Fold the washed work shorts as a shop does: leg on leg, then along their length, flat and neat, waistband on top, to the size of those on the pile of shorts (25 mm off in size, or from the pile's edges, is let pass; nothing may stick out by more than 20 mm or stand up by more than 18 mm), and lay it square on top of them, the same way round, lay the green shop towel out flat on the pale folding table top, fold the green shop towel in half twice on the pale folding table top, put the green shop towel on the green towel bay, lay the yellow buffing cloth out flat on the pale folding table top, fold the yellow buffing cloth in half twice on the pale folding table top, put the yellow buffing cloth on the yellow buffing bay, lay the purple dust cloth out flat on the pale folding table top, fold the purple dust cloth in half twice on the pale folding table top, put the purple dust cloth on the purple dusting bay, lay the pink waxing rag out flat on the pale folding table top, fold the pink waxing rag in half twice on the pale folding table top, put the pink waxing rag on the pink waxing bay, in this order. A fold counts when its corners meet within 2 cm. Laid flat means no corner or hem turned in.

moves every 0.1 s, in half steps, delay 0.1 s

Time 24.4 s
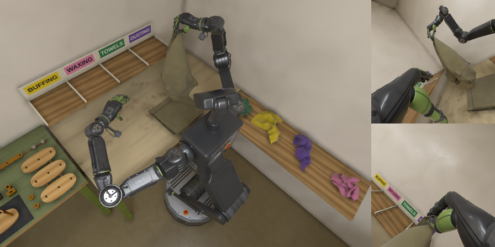C557 R499682508444579526428438533000t515538624i522549625m505549627r488547622l472586610e569727509 L436745425525576559471564429096t515512623i521394624m504394625r487393622l472396602e439750315

hold
hold
hold
hold
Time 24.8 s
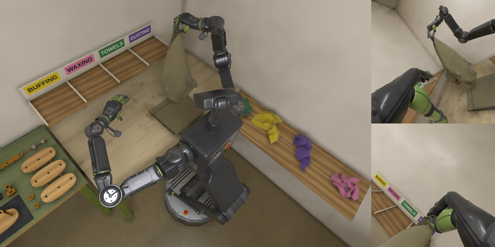C557 R499682508444579526428438533000t515538624i522549625m505549627r488547622l472586610e569727509 L436745425525576559471564429096t515512623i521394624m504394625r487393622l472396602e439750315

hold
hold
hold
B499503500
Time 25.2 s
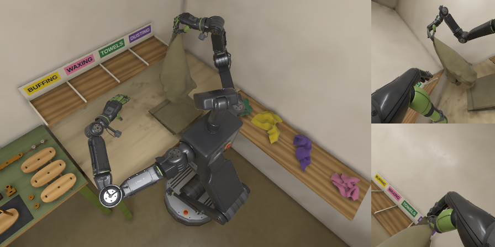C557 R499682508444579526428438533000t515538624i522549625m505549627r488547622l472586610e569727509 L436745425525576559471564429096t515512623i521394624m504394625r487393622l472396602e439750315

B497510500
B494520501
B491531501
B488541502
